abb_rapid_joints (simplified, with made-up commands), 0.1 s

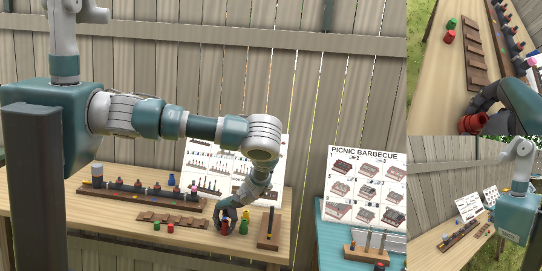R joints 63 85 -107 91 141 -38 -100, 361 -397 23, 0 0 -100, 42 91 0, 24, tips 15 27 124, 24 65 125, 6 67 125, -10 40 63, -21 40 57. Torso joints 820. Base. Camera -869 -568 745, 93 20 -30, 22 -97 5
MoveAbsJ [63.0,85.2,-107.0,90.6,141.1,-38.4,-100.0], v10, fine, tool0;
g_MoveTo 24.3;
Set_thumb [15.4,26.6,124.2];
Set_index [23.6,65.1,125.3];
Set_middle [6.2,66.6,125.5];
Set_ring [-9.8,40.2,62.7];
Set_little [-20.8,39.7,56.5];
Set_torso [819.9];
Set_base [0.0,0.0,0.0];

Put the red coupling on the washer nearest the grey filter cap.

MoveAbsJ [63.8,86.4,-106.4,91.9,139.3,-39.2,-98.0], v60, fine, tool0;
g_MoveTo 9.2;
Set_thumb [16.2,37.0,121.6];
Set_index [23.2,61.0,124.3];
Set_middle [6.1,60.0,123.1];
Set_ring [-9.8,40.2,59.7];
Set_little [-20.8,39.7,54.6];
Set_base [0.0,0.1,0.0];
